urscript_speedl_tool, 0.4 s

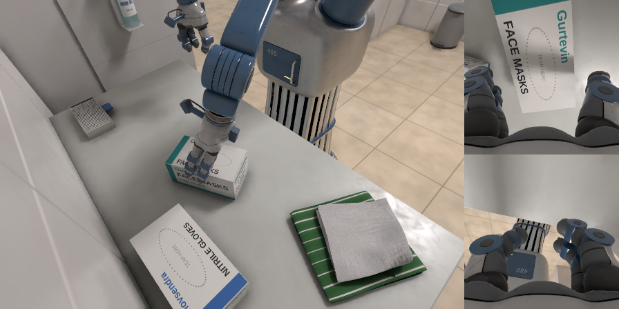R -132 344 753, 5 100 -4, -74 7 67, 35, tips 0 -30 116, 15 28 118, -15 28 117. L -77 422 385, -25 96 12, 46 1 89, 115, tips 0 72 116, 15 -71 117, -15 -70 118. Camera 537, -6 75 66, 100 8 0

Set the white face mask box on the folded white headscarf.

speedl(in_tool([0.000, 0.000, 0.000, 0.00, 0.00, 0.00]), a=5) # right
rq_move(175) # right
set_thumb([0.000, 0.000, 0.000]) # right
set_index([0.000, 0.000, 0.000]) # right
set_middle([0.000, 0.000, 0.000]) # right
speedl(in_tool([0.005, 0.004, 0.066, 0.02, 0.00, -0.09]), a=5) # left
rq_move(0) # left
set_thumb([0.000, 0.000, 0.000]) # left
set_index([0.000, 0.000, 0.000]) # left
set_middle([0.000, 0.000, 0.000]) # left
